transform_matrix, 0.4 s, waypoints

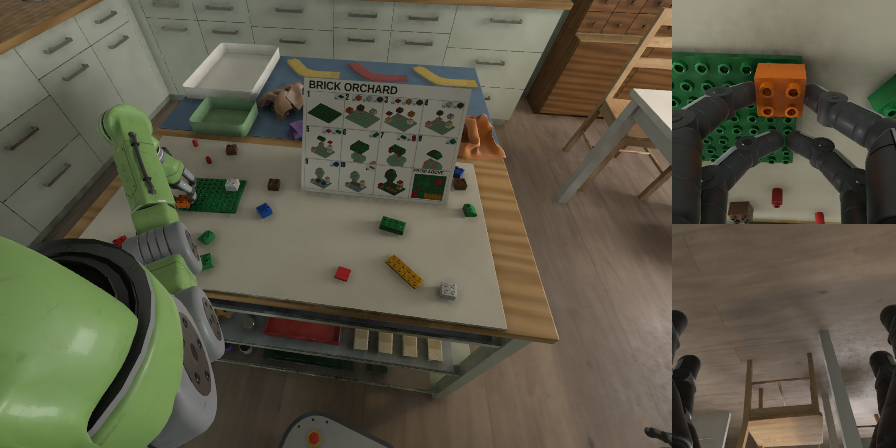R 306 -527 824, 3 -21 -98, 99 12 0, 126, tips 18 -74 147, 18 74 147, -18 74 147, -18 -74 147. L 488 649 906, 20 6 -98, -32 95 0, 26, tips 18 18 148, 18 -24 148, -18 -7 144, -18 9 144. Base. Head 23 51. Camera 103 30 1514, 58 24 -78, 38 -92 0
right matrix: -0.120 0.992 0.028 0.306 0.971 0.123 -0.207 -0.527 -0.209 0.003 -0.978 0.824; gripper: 0.126; thumb: 0.018 -0.074 0.147; index: 0.018 0.074 0.147; middle: -0.018 0.074 0.147; ring: -0.018 -0.074 0.147
left matrix: -0.926 -0.320 0.199 0.488 -0.314 0.947 0.064 0.649 -0.209 -0.003 -0.978 0.906; gripper: 0.026; thumb: 0.018 0.018 0.148; index: 0.018 -0.024 0.148; middle: -0.018 -0.007 0.144; ring: -0.018 0.009 0.144
base: 0.000 0.000 0.000
head: 0.393 0.896

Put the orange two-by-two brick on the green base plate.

right matrix: -0.120 0.992 0.028 0.306 0.971 0.123 -0.205 -0.527 -0.207 0.003 -0.978 0.824
left matrix: -0.926 -0.320 0.200 0.488 -0.313 0.947 0.065 0.648 -0.210 -0.002 -0.978 0.901; gripper: 0.007; thumb: 0.018 0.011 0.145; index: 0.018 -0.013 0.145; middle: -0.018 -0.010 0.145; ring: -0.018 0.012 0.145
